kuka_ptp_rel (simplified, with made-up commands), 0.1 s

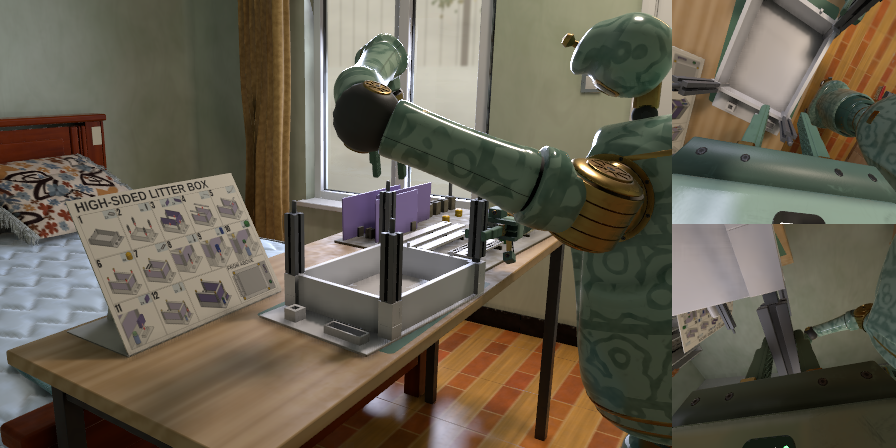R joints 58 61 -63 99 -34 66 -121, 477 -155 924, -1 100 0, -100 -1 0, 29. L joints 126 35 -88 93 148 -109 24, 524 114 1091, 7 -25 -97, -96 -29 0, 40. Torso joints 226. Base. Camera -174 1043 1265, 65 -72 -23, -74 -67 0

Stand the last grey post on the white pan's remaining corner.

R: PTP_REL {A1 -0.22, A2 -0.13, A3 -0.02, A4 -0.20, A5 -0.08, A6 0.09, A7 -0.29}
R: GRIP(0.0)
